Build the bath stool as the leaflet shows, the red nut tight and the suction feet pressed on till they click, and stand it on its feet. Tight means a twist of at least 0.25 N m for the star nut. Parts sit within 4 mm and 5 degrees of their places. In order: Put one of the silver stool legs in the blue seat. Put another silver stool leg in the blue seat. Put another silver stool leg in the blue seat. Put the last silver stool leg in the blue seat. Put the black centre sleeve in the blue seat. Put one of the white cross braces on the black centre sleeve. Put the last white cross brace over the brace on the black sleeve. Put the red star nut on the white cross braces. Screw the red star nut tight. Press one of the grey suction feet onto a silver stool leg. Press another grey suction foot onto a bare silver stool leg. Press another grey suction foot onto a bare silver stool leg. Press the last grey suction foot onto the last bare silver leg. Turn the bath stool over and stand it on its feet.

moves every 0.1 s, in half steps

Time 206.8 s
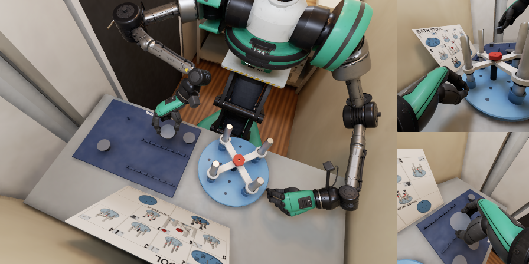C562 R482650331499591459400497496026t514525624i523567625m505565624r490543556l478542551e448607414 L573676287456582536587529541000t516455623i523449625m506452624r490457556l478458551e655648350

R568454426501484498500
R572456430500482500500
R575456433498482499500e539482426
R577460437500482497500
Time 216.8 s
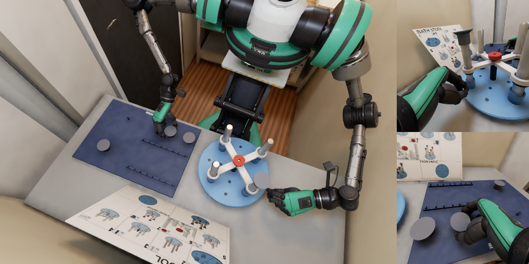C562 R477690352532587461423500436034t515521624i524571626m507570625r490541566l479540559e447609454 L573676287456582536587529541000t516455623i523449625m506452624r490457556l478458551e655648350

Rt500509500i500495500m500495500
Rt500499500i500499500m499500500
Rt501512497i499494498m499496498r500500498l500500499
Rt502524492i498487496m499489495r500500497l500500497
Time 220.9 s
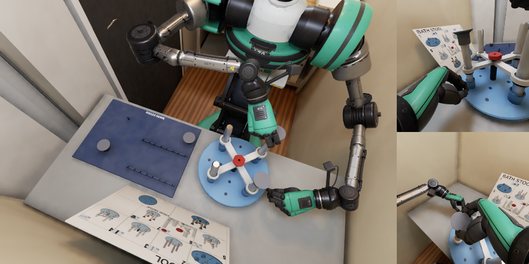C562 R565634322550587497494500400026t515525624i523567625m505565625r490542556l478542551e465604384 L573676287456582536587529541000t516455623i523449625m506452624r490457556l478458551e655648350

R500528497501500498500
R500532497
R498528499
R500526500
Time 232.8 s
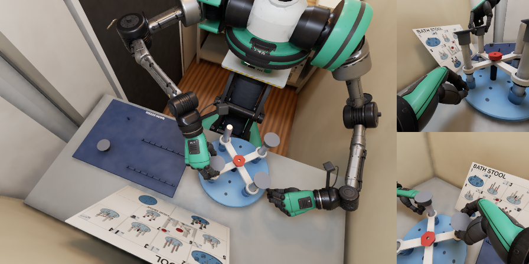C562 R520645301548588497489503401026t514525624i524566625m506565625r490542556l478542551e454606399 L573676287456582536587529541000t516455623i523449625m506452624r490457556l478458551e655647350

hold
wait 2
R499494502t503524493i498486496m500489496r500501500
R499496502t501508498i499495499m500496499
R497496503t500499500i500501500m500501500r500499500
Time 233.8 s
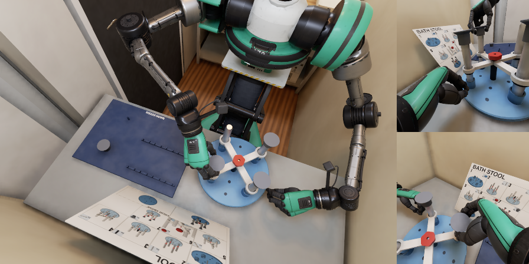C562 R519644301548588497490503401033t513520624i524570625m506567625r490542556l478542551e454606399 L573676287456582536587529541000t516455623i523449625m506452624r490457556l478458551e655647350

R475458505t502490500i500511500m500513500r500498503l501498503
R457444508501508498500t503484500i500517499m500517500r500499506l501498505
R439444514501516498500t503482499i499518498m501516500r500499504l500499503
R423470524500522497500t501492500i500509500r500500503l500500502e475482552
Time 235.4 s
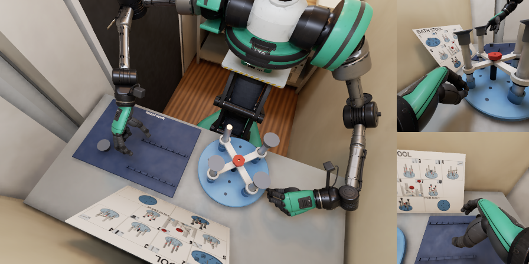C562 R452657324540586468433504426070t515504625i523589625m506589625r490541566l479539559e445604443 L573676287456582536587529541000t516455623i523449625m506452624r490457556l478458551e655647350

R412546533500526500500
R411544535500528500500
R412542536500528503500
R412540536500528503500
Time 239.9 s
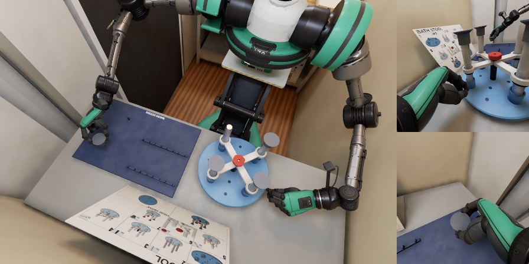C562 R412673335518587454407500463027t515524624i523567625m507565624r490541559l479540553e445606445 L573676287456582536587529541000t516455623i523449625m506452624r490457556l478458551e655647350

R565424494503466500500
R583434492503466500500t504532489r500501498l500501499
R593444492501468498500
R600452493501470498500
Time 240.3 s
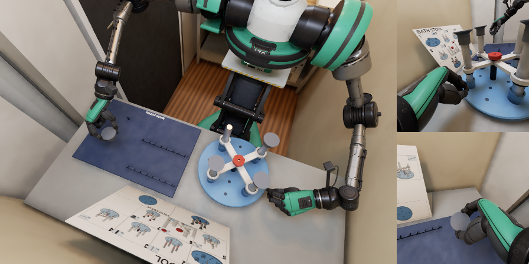C562 R428659333528587461418501442027t515524624i523567625m507565624r490542556l478541551e446602450 L573676287456582536587529541000t516455623i523449625m506452624r490457556l478458551e655647350

R600456493501472498500
R602460494501474498500
R605462494501474498500
R605464494501474498500e496492492
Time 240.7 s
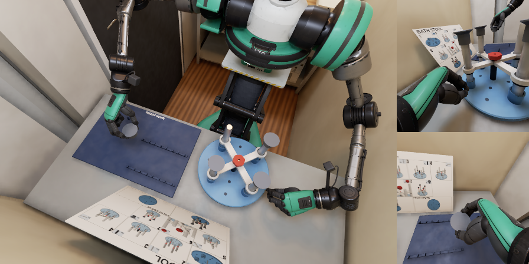C562 R450650332536588468431501428027t515524624i523567625m507565624r490542556l478541551e446601451 L573676287456582536587529541000t516455623i523449625m506452624r490457556l478458551e655647350

R605466494501474498500e496490483
R603466495501474498500e496496483
R603466498501474498500
R603466498501474498500
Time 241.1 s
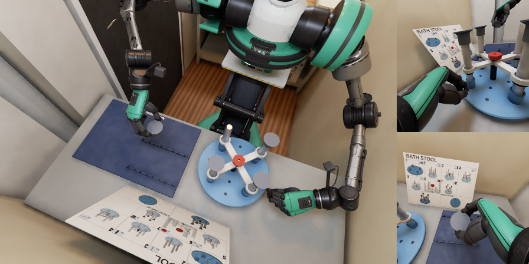C562 R473643331541588476446502416027t515524624i523567625m507565624r490542556l478541551e445600447 L573676287456582536587529541000t516455623i523449625m506452624r490457556l478458551e655647350

R603466498500474497500
R605466500500474497500
R605466500500474500500
R604464501498472499500e500494448
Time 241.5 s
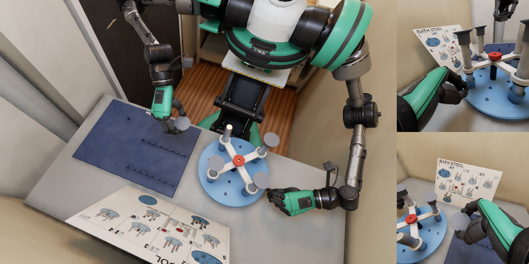C562 R495636331546587484463503407027t515524624i523567625m507565624r490542556l478541551e444600438 L573676287456582536587529541000t516455623i523449625m506452624r490457556l478458551e655647350

R604466501500472497500e501490443
R604468504500472497500
R605470505498470499500t504529490i498484495m499487495r499501500l500501500
R601478507497468500500t504530489m499486494
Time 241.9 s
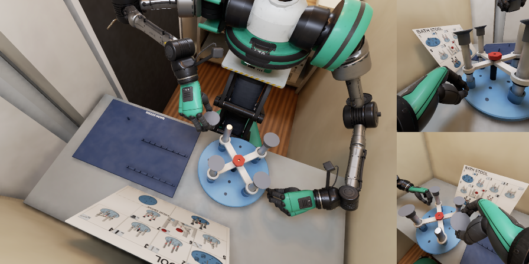C562 R518629332549587494483502401027t515524624i523567625m507565624r490542556l478541551e445599425 L573676287456582536587529541000t516455623i523449625m506452624r490457556l478458551e655647350

R594498509497466500500t504529490m499487495
R570518507497472497500t504530489i498483495m499486494
R534534503497484497500t503527491i498485496m499488495
R509532502498494499500t503530490i498483496m499486495
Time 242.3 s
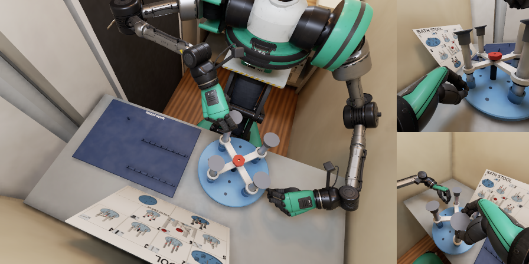C562 R533632333550587502503500400026t516524624i523567625m506565624r489543556l478542551e447602416 L573676287456582536587529541000t516455623i523449625m506452624r490457556l478458551e655647350

Rt502523494i499487497m500490497
Rt502522494m500491497
hold
hold
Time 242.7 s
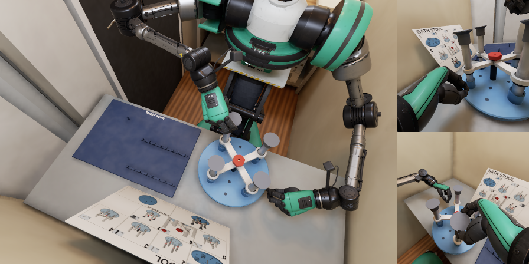C562 R533634333550587502503500400027t515524624i524567625m506564625r489543556l478542551e447602416 L573676287456582536587529541000t516455623i523449625m506452624r490457556l478458551e655647350

hold
hold
hold
R496514502500500503500
R493526505502500504500
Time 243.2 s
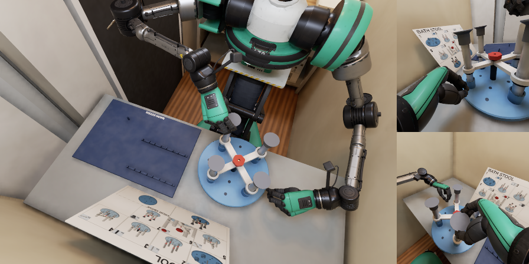C562 R532636333549587502503501400027t515524624i524567625m506564624r489543556l478542551e447603416 L573676287456582536587529541000t516455623i523449625m506452624r490457556l478458551e655647350

R495530503502500504500e500502503
R499528502e500502500
R500526500
R499526502
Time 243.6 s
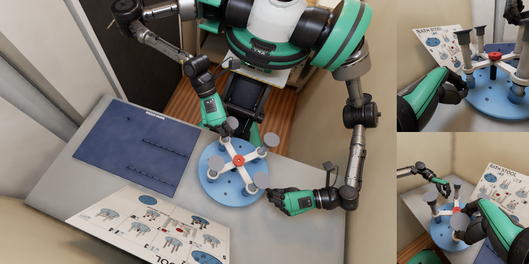C562 R532642334548588503503501400027t515524624i524567625m506564624r489543556l478542551e447604417 L573676287456582536587529541000t516455623i523449625m506452624r490457556l478458551e655648350

R500520500
R500518500
R500516500
R500514500
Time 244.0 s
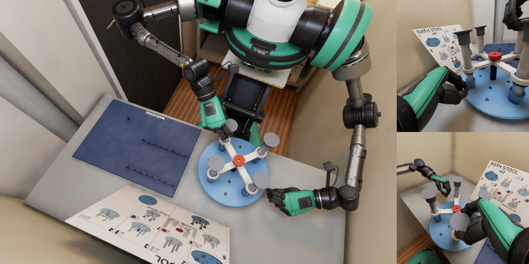C562 R532645334548588502503501400027t516524624i524567625m506564624r489543556l478542551e447606417 L573676287456582536587529541000t516455623i523449625m506452624r490457556l478458551e655648350

Rt503525493i497486496m500491497
Rt503528491i497485495m500489496
R500502500t503531489i497483494m500488495
R500496500t503533489m499487495
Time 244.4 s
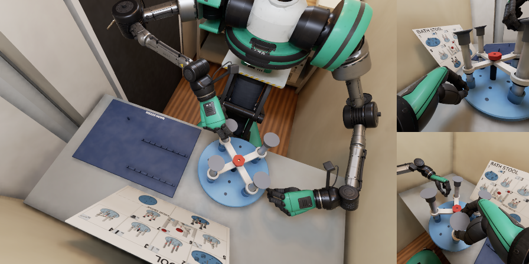C562 R532645334547588503503501400026t516524624i524566625m506564624r489543556l478542551e447606417 L573676287456582536587529541000t516455623i523449625m506452624r490457556l478458551e655648350

R502492501
R502488501i497483495
hold
hold
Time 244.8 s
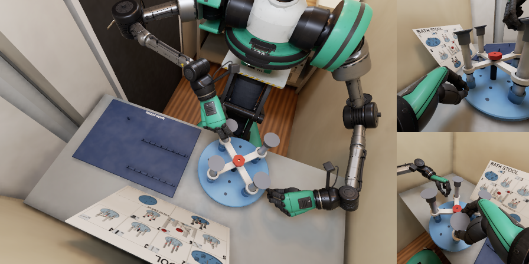C562 R532645334547588503503501400026t515525624i523567625m505565625r489543556l478542551e447606417 L573676287456582536587529541000t516455623i523449625m506452624r490457556l478458551e655648350

R499492502
Rt504531489
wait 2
R499496502t502516496i499491497m500493497
Rt501500500i500499500m500499500
Rt500499500i500501500m500501500
R497494500t500499500i500502500m500502500
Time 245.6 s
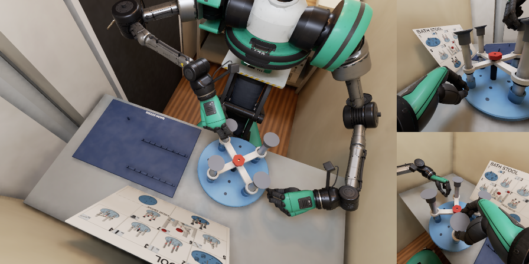C562 R532645334547588503503501400030t514521624i523568625m505565625r489543556l478542551e447606417 L573676287456582536587529541000t516455623i523449625m506452624r490457556l478458551e655648350

Rt501500500i500502500m500503500
R497492500t501499500i500502500m500503500
R489482501t502494500i500508500m500510500r500498503l501498502
R482468500t502487499i500515499m501515500r501497504l500499503
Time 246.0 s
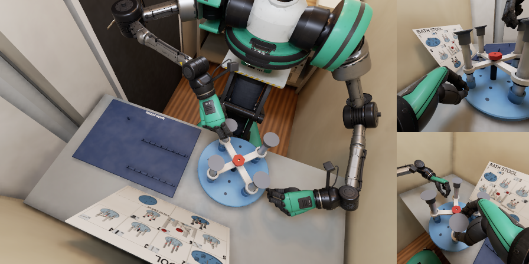C562 R531643334548588502503501400039t513518624i523574626m505570625r489542557l478542551e446605418 L573676287456582536587529541000t516455623i523449625m506452624r490457556l478458551e655648350

R476456501t503481499i500521498m501519500r500498506l501498505
R473454501t502483499i500515499m501514500r500500504l500499503
R477460499t500494500i500505500r500500503
R481468497t499502501i500498501r500500502l500500502
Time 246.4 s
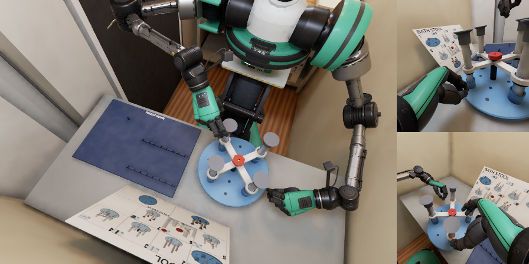C562 R525634334548588502503501400076t516499624i523593624m506589625r490541562l478540556e445601421 L573676287456582536587529541000t516455623i523449625m506452624r490457556l478458551e655648350

R490480499r500500502
Rr500500502
Ri501499500r500500502l501500502
R500500500t500501500
Rr500500501
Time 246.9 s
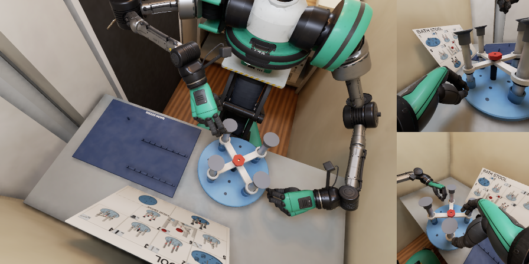C562 R524631334548588503503501400070t515504625i524589625m506589625r490540566l479540559e445601422 L573676287456582536587529541000t516455623i523449625m506452624r490457556l478458551e655648350

R501500498l500499501 L503498500 B500499500
R507500498 L507498498 B500497500
R510500498 L511500496 B500495500
R513500498e504492485 L512500495 B501493500
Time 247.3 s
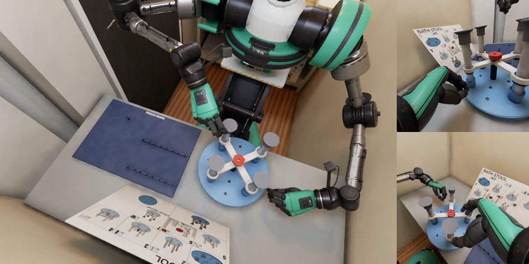C562 R524631334548588503503501400070t515504625i524589625m506589625r490540566l478539560e444601421 L573676287456582536587529541000t516455623i523449625m506452624r490457556l478458551e655647351

R516500493 L515498494 B501491500
R519500490 L521498491 B501489500
R522500492 L523500491 B500487500
R525498492 L526500491 B501486500
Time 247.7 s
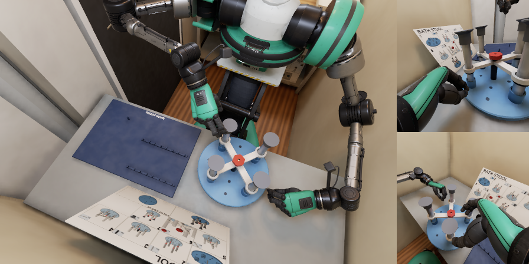C562 R524631333548588503503501400070t515504625i524589625m506589625r490540566l478539560e441600418 L573676287456582536587529541000t516455623i523449625m506452624r490457556l478458551e651646352

R526498491500500500500 L526500491 B501485500
R527500489 L529500490 B501484501
R530500489 L530498489 B501484501
R532498490 L530498489 B501484500
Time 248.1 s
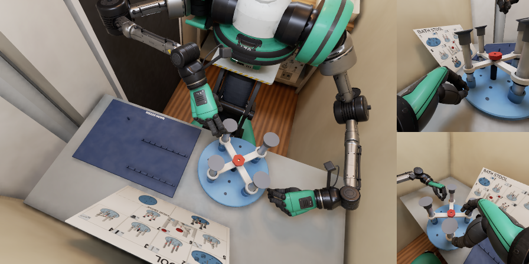C562 R524631333548588503504502400070t515504625i524589625m506589625r490540566l478539560e437600413 L573676287456582536586529541000t516455623i523449625m506452624r490457556l478458551e646645355

R530498489 L529500488 B501484500
R527500489 L527500489 B501485500
R526500491 L526498491 B501486500
R526500491 L526500491 B500486500
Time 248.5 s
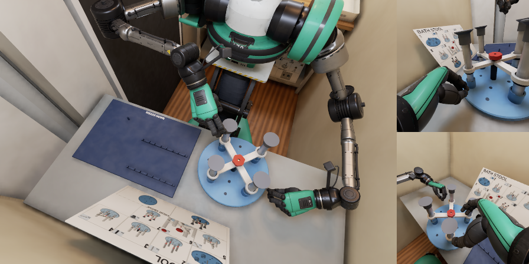C562 R524631333547588503503502400070t515504625i524589625m506589625r490540566l478539560e434600410 L573676287455582536586529541000t516455623i523449625m506452624r490457556l478458551e641644356

R525498492 L525500492 B500487500
R519498493 L521500494 B501489500
R516498493e507492485 L516498493 B501491500
R514500493 L514500493 B500493500
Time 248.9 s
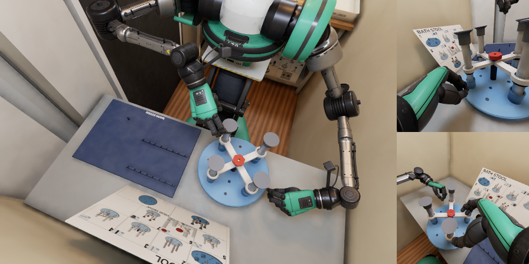C562 R524631333547588503503501400070t515504625i524589625m506589625r490540566l478539560e432600407 L573676287455582536587529541000t516455623i523449625m506452624r490457556l478458551e637643357

R511500496 L510500498 B500495500
L506498500
L503500500
hold
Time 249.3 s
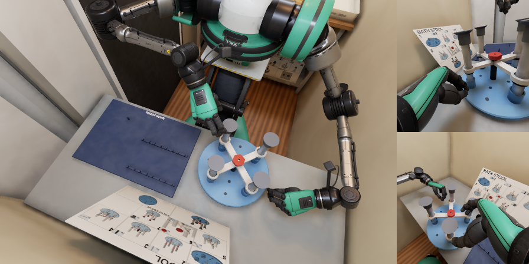C562 R524631334547588503503501400070t515504625i524589625m506589625r490540566l478539560e431600407 L573676287456582536587529541000t516455623i523449625m506452624r490457556l478458551e636643358

hold
hold
hold
R484516491501496490500 L506496515511492509500
R467534480501494480500 L514492530521486518500
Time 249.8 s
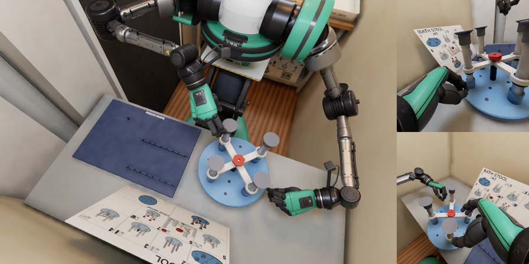C562 R523632333550587504505501400070t515504625i524589625m506589625r490540566l478539560e430601408 L574675288453580537585530543000t516455623i523449625m506452624r490457556l478458551e637643359

R453544476503494471500 L517490535526482522500
R444548474501494467500 L517488535527482520500
R441552468503494466500 L517492538527482520500
R443552462503496466500 L517494538529482522500
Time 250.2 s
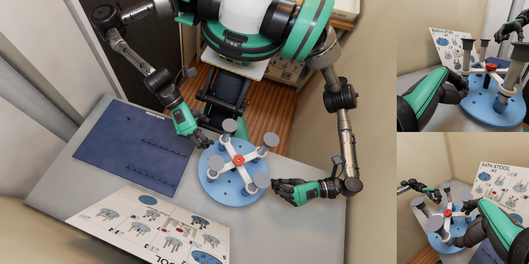C562 R513642327568573508510502401070t515504625i524589625m506589625r490540566l478539560e428611416 L577673296437564544573532560000t516455623i523449625m506452624r490457556l478458551e641646369

R448554456503498466500 L517496538529480522500
R451556453503498466500 L516496537529480519500
R459558450504498464500 L512498539529482519500
R464558446504498464500 L510500537527482520500
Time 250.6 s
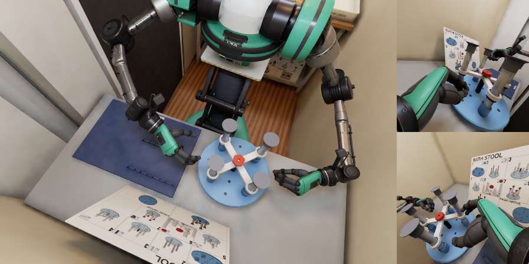C562 R503653317584553511512502401070t515504625i524589625m506589625r490540566l478539560e432626416 L580671304422544545559527576000t516455623i523449625m506452624r490457556l478458551e644649381

R471556444503498466500 L509502536527480520500
R480556444503498466500 L506502536529480519500
R493554447504500467500 L502504535527480518500
R504552451506500465500 L500506534527480518500
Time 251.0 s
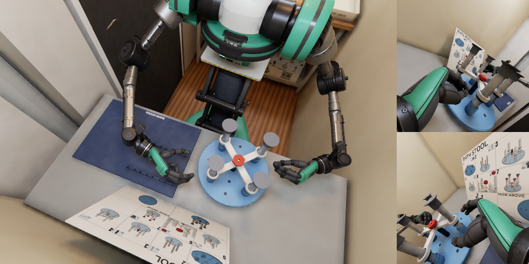C562 R499664306595529514514501401070t515504625i524589625m506589625r490540566l478539560e447638406 L581671312411525539543517589000t516455623i523449625m506452624r490457556l478458551e644652395

R522544458506500465500 L496506533527480518500e494504560
R539536470504502467500 L491506529526480519500e492502556
R546524486504502477500 L482504524523482517500
R541514498502502486500 L477502518517486511500
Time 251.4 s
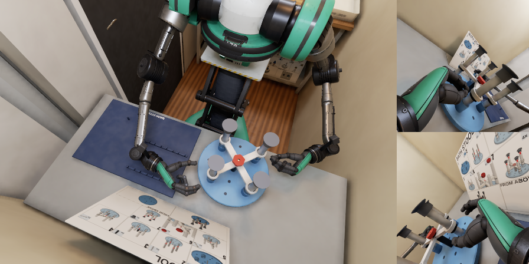C562 R506671299599506514514500401070t515504625i524589625m506589625r490540566l478539560e463642395 L579671317404506528528503596000t516455623i523449625m506452624r490457556l478458551e642653407

R523504501 L482500509509492505500
R507500501
hold
hold
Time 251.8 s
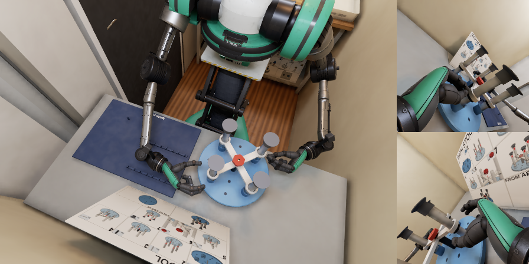C562 R509671300599503514514500401070t515504625i524589625m506589625r490540566l478539560e465643395 L577671318403503525525500597000t516455623i523449625m506452624r490457556l478458551e641653410

hold
R500500500
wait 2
Li498508497
Lt500492497i500501500m500503498r500500501
Lt499513503i503482504m500491503r500505511l502503503
Lt499530505i501462503m501465506r499499541l503507524
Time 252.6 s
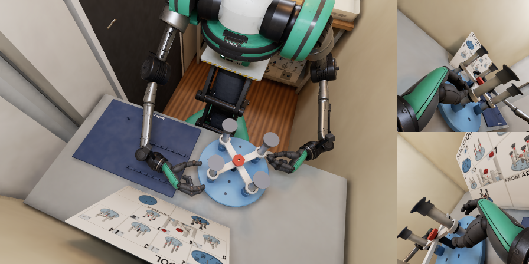C562 R509672299599504514514500401070t515504625i524589625m506589625r490540566l478539560e465643395 L577671318403503525525500597000t517456623i524444627m506451624r490459558l479459552e641653410

Lt497547502i497451498m499452504r497462563l500489549
Lt500540499m497457500r495431552l494451552
Lt500530495i496482495m497476497r498437524l491437530
Lm498489497r500473502l494448502
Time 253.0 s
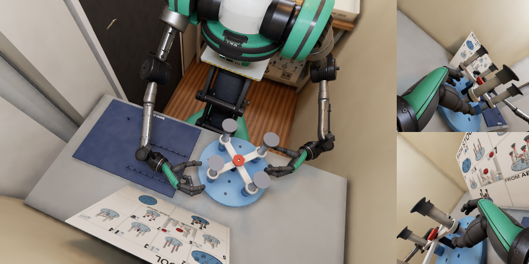C562 R509672299599504514514500401070t515504625i524589625m506589625r490540566l478539560e465643395 L577671318403503525525500597089t515504625i521399626m504401628r486403624l475421610e641653410

Lm500493498r501490498l498481495
Ll500492496
Lr500495499
Rt500497500i499504501m500502501r500499503 Ll499492496
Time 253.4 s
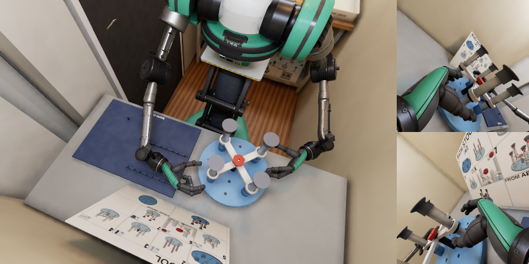C562 R509672299599504514514500401070t515504625i524589625m506589625r490540566l478539560e465643395 L577671318403503525525500597096t515512623i521399626m504394626r487393622l473400605e641653410

Rt500491500i498506501m499507501r500497518l501498510
Rt500486499i497513499m499513500r498518546l500505533
Rt500487498i498512498m498514499r497550552l496534547
Rr498563535l490562533
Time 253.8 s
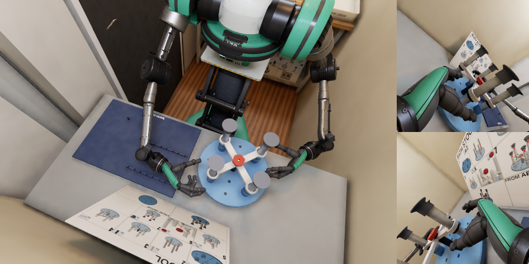C562 R509672299599504514514500401095t515491624i521602625m505601625r488555612l478544594e465643395 L577671318403503525525500597096t515512623i521399626m504394626r487393622l472395602e641653410

Rm499505500l493554512
Rr500523499l498530496
Rr500511498l501512494
Rr500506499l501508496
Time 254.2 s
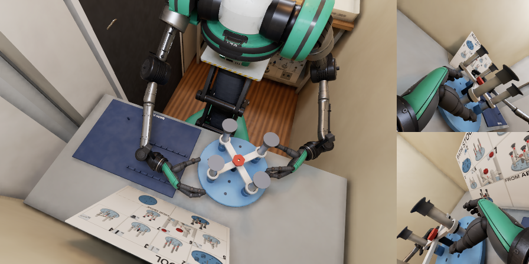C562 R509672299599504514514500401096t515488623i521605624m504606625r487604622l472599605e465643395 L577671318403503525525500597096t515512623i521399626m504394626r487393622l472395602e641653410

Rt500502501i500499501m500499500r500501499l500503499 Lt500498501i500498500r500501500l500501500
R509502502t500512502i500489502m500494500r500493500l500493503 L492500506500504500500t500488502i500503500m500506500r500506500l500504503
R525508505501500498500t500517502i500484502m500488500r500488500 L480502512502512501500t500483502i500509500m500512500r500512500l500508504
R536512507m500488500r500488500l500494503 L470504514500514503500i500512500r500512500l500507504
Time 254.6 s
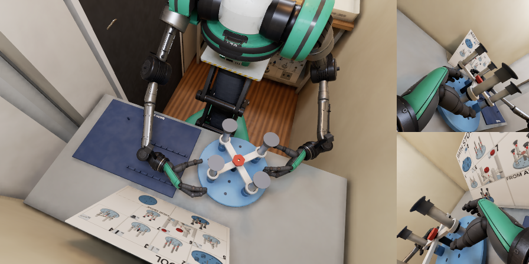C562 R511672300599503514514500401084t515498625i521595626m504600625r488599622l472596606e465644396 L575672319404503529529500596085t515501625i521403626m504400626r487400622l472400604e641653409

R542510506500498500500t500510499i500491499m500488500r500488500l500494502 L466504513499510502500t500491500i500510500m500511500r500512500
R540506505t500502499i500498499m500490500r500495500l500493502e503506503 L468502513500506500500t500498500i500503500m500511500r500505500l500506503
R535502506t500503500i500497500m500495500r500495500e500506506 L473500511t500497500i500504500m500505500r500505500l500509503
R520500504i500499500m500501500r500496500e499506507 L481498507m500504500r500504500l500504502
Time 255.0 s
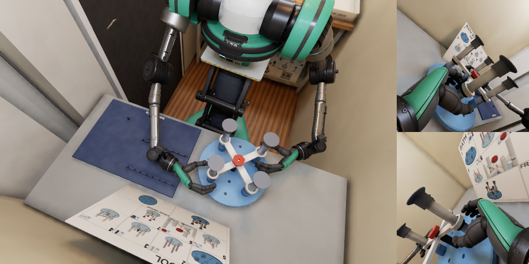C562 R520674301599503515515500401066t515507624i521588625m504587625r488589622l472588609e467646397 L568672322406502534534500594067t515494625i520411626m504413626r487410622l472408608e640654408

Rt500507500i500496500m500501500r500497500e500502503 L492498504t500493500m500500499r500504500l501504501
Rt500501500i500499500m500498500 Lt500501500m500502500
Rt500507500i500497500m500496500 Lt500499500i500502500
Rt500499500i500499500m500499500l500499500 L500500500t501487499i500509500m500506500r500505500l500502500
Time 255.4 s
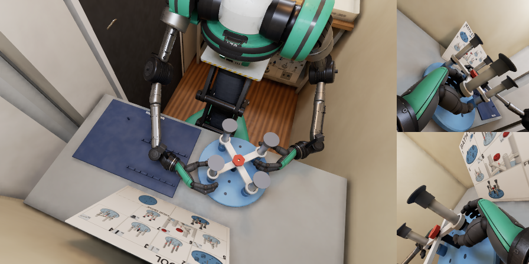C562 R521674301599503514514500401059t515511625i521585626m504587625r488586622l472588609e467647397 L567672323406502534534500594062t515491625i520414626m504414625r487414622l473412609e640654408

Rt500505500i500494500m500496500r500494500l500493500 Lt500497499i501504500l500505500
Rt500509500i500489500m500490500r500488500l500488500 Lt500494499i501508500m500509500r500510500l500510500
Rt500510500i500488500m500488500r500488500l500488500 Lt499494500i501500500m500512500r500512500l500511500
Rt500510500i500488500m500488500r500488500l500488500 Lt500490500m500512500r500512500l500511500
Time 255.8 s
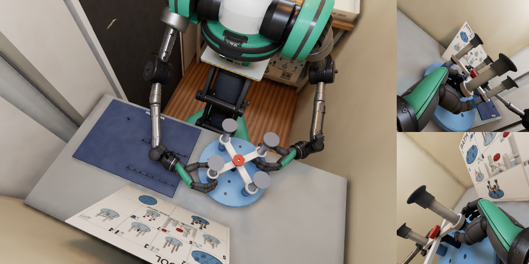C562 R521674301599503514514500401041t515520625i521574626m504578626r488576622l472576609e467647397 L567672322406502534534500594046t515483624i521420626m504424625r487424622l473422609e640654408

Rt500510500i500487500m500488500r500488500l500488500 Lt500490500i500499500m500512500r500512500l500511500
Rt500504500i500500499m500488500r500488500l500488500 Lt500490500m500512500r500512500l500511500
Rt500497500i500501499m500488500l500495500 Lt500497499i499503500m500500499r500499500l500499500
Rt501514496i499488497m500499499r500498500 Lt502489497i499508499m500500498l500497500
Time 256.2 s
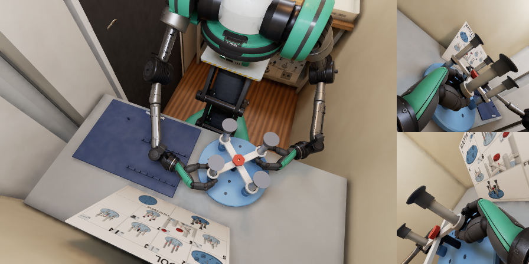C562 R521674301599503514514500401031t515522625i521572626m504563626r488563622l472564609e467647397 L567672322406502534534500594033t514475625i521420626m504435626r487435622l472432610e640654408

Rt503528491i499481496m500500497r500498499l501501500 Lt503478492i499513498m500502497
Rt504536486i499477494m500498496 Lt504473490i500515497m500506497
Rt504534487r500496499l500499500 Lm500506498r500501499l500501500
Ri499476493m500496499r501495498l500497499 Lt504479493i500514498r500502499
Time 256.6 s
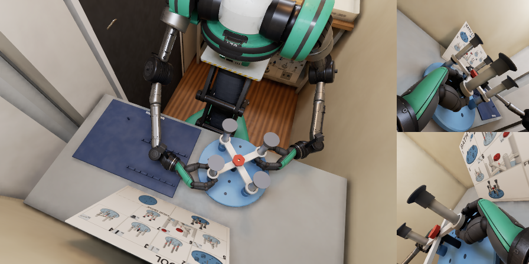C562 R521674301599504514514500401027t515525624i521571626m504563623r487563622l472565609e467647397 L567672323406502533533500594029t514471623i521421625m504433624r487431621l473429610e640654408

Lt503484495i500512498m500505499
Rr501495498 Lr500502500
Ll500500499
R500488500 L500488500t504480494i500515498m500508498l500502500
R500468500 L500468500
R499446502506500500500 L500446500504502501500t504478493i500515498r500502500l500501500
